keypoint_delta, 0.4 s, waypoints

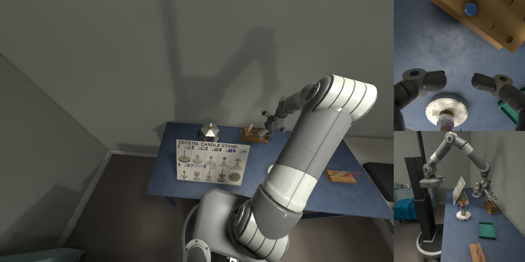R 472 745 512, 0 100 -1, 90 1 43, 30, tips 0 -28 157, 30 124 157, 0 26 160, -30 124 157. Base. Camera 904, 0 80 60, 100 0 0

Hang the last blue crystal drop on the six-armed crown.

R473537577498500497502500508t500500500i500500501m500500500r500500500 B500500500
